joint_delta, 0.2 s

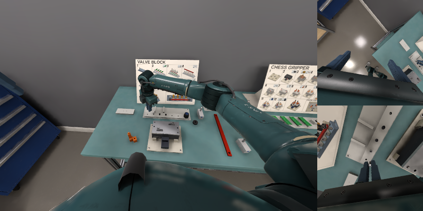R joints 75 9 -83 61 -106 86 -64, 552 -35 928, 1 0 -100, -90 -44 -1, 8. L joints -3 119 17 111 -69 81 -134, 403 401 1209, 24 8 -97, 34 -94 0, 110. Torso joints 464. Base. Head -10 45. Camera 110 -14 1395, 70 -12 -71, -17 -98 0

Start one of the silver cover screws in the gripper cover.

R522576501633529534371492
